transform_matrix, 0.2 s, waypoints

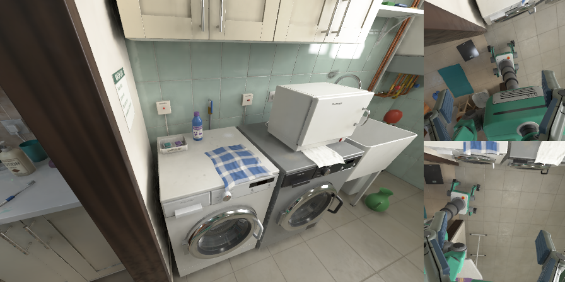R 430 -413 1506, 1 -1 -100, 0 -100 1, 116. L 388 87 1470, 0 -1 -100, 0 -100 1, 116. Base. Head -10 32. Camera 125 -5 1393, 84 -15 -52, -18 -98 1
right matrix: 1.000 0.001 0.006 0.430 0.001 -1.000 -0.009 -0.413 0.006 0.009 -1.000 1.506; gripper: 0.116
left matrix: 1.000 0.001 0.004 0.388 0.001 -1.000 -0.009 0.087 0.004 0.009 -1.000 1.470; gripper: 0.116
base: 0.000 0.000 0.000
head: -0.178 0.553

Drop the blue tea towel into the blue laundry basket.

right matrix: 1.000 0.000 0.000 0.437 0.000 -1.000 -0.002 -0.422 0.000 0.002 -1.000 1.501
left matrix: 1.000 0.001 -0.001 0.395 0.001 -1.000 -0.002 0.078 -0.001 0.002 -1.000 1.468
base: 0.031 -0.031 0.015
